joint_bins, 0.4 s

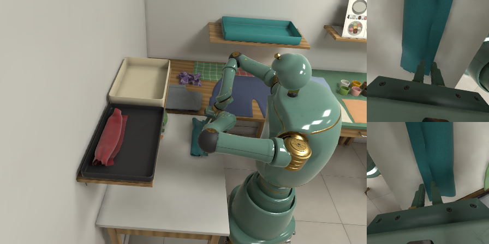R joints 103 43 -113 130 -148 84 -28, 438 -149 30, 32 6 -94, 93 16 33, 16. L joints 106 9 -113 118 94 -94 62, 413 18 29, 32 6 -94, -93 -16 -33, 16. Torso joints 247. Base. Camera 401 932 1028, 12 -73 -68, -98 -21 5

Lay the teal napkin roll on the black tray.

144 134 137 99 190 129 75 37 134 155 144 121 164 137 79 37 128 128 128 128
